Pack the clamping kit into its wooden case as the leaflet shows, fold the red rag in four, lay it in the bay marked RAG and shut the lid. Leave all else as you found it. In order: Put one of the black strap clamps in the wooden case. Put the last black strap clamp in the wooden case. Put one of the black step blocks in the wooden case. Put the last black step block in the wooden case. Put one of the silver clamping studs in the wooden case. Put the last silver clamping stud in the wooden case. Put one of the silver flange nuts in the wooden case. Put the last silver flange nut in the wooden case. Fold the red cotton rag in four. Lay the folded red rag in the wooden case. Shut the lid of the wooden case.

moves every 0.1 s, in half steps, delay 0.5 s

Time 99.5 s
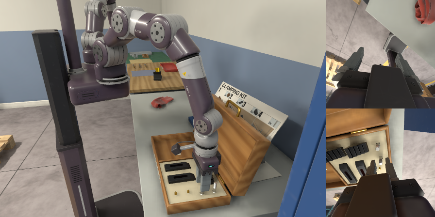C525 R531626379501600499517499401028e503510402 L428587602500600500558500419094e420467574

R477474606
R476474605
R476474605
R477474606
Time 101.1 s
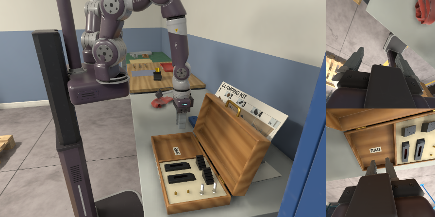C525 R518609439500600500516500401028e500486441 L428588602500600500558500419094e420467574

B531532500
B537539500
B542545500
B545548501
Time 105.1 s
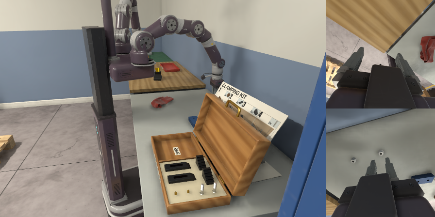C525 R585629569500600499514499401028e543521550 L451588675500600500558500419094e444467647

hold
R498498496
hold
hold
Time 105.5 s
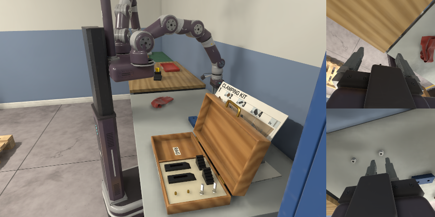C525 R585629569500600500514500401028e543521550 L451588675500600500558500419094e444467647

hold
R501536496500510500510
R504570493500516500500
R501580493500514500500
R501564496501508499500
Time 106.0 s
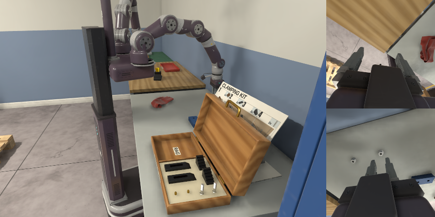C525 R585629569500600500514500401028e543521550 L451588675500600500558500419094e444467647

R500538497
hold
R499500499
hold
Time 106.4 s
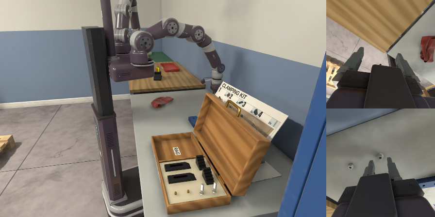C525 R586642568499600499506499400038e545532550 L451588675500600500558500419094e444467647

hold
hold
R500498497500500500462
hold
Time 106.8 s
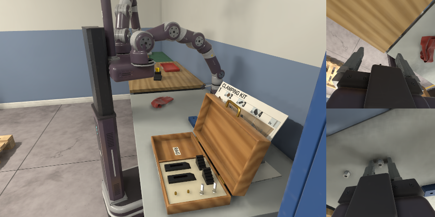C525 R586645568500600500505500400038e545536550 L451588675500600500558500419094e444467647

R499498499
hold
hold
hold
R500464497
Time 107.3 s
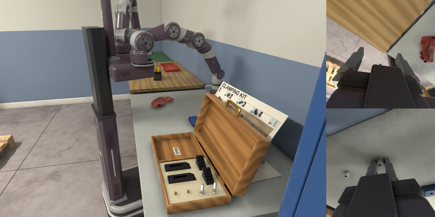C525 R586646568500600500505500400017e545536550 L451588675500600500558500419094e444467647

R500430497
R496408499
R487406496
R467422492499492501500
R444446484499482501500
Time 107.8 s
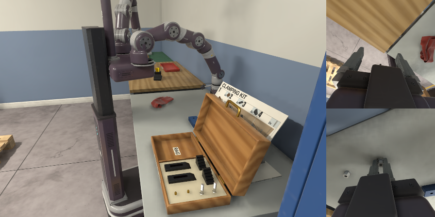C525 R586643568500600500505500400017e545534550 L451588675500600500558500419094e444467647

R420472479500474503500
R403488477500470503500
R394496474500466500500
R392498473500466500500
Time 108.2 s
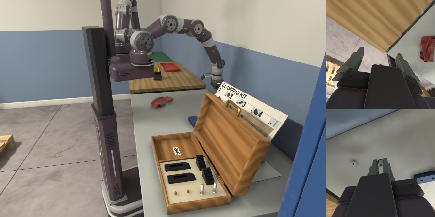C525 R582624567501600500509500400017e542516549 L451588675500600500558500419094e444467647

R392498473500468503500
R398498475500470503500
R437498483499480501500
R473500491
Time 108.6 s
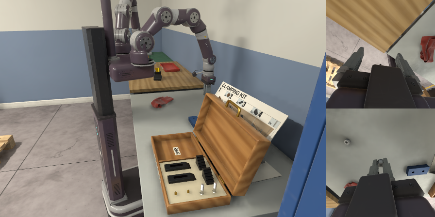C525 R565622563501600500527500404017e535505549 L451588675500600500558500419094e444467647

hold
hold
hold
hold
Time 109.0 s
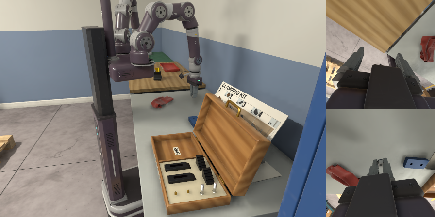C525 R546622559501600500546500411017e528499549 L451588675500600500558500419094e444467647

B499498498
B494492490
R500498497 B488482480
B481472469
